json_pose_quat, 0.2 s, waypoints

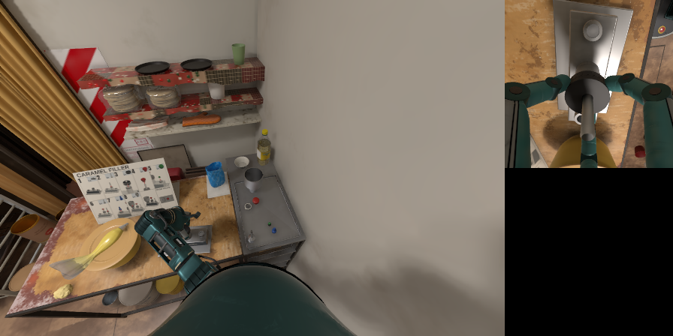R 408 316 973, 0 0 -100, -95 33 1, 47, tips 0 -33 151, 26 15 151, -27 16 151. Base. Head 0 48. Camera 109 1 1733, 67 0 -74, 0 -100 0
{"arm": {"position": [0.408, 0.316, 0.973], "rotation": [0.001, 0.581, -0.814, -0.003], "gripper": 0.047, "thumb": [0.000, -0.033, 0.151], "index": [0.026, 0.015, 0.151], "middle": [-0.027, 0.016, 0.151]}, "base": [0.000, 0.000, 0.000], "head": [0.003, 0.838]}

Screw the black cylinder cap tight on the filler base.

{"arm": {"position": [0.408, 0.316, 0.974], "rotation": [0.001, 0.371, -0.929, -0.001], "gripper": 0.032, "thumb": [0.000, -0.019, 0.146], "index": [0.009, 0.005, 0.144], "middle": [-0.010, 0.006, 0.144]}}
